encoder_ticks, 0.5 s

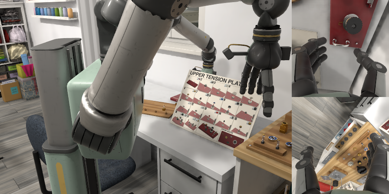R joints 155 18 -123 94 -84 59 60, 466 -132 377, 0 0 -100, 0 100 0, 126, tips 0 -75 145, 23 74 147, 0 74 147, -23 74 147. L joints -30 138 -29 82 -25 49 -16, 422 672 104, -4 -2 -100, 64 77 -4, 64, tips 0 41 145, 23 -39 146, 0 -41 146, -23 -40 146. Torso joints 565. Base. Camera 261 -788 629, -12 93 -35, 99 11 -4
3810,2255,647,3115,1092,2720,2729,126,0,-75,145,23,74,147,0,74,147,-23,74,147,1707,3624,1717,2985,1761,2611,1867,64,0,41,145,23,-39,146,0,-41,146,-23,-40,146,565,0,0,2048

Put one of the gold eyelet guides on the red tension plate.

3810,2255,647,3116,1092,2720,2730,126,0,-75,145,23,74,147,0,74,147,-23,74,147,1769,3608,1690,3015,1723,2604,1927,53,0,34,145,23,-33,146,0,-34,146,-23,-33,146,565,0,0,2048
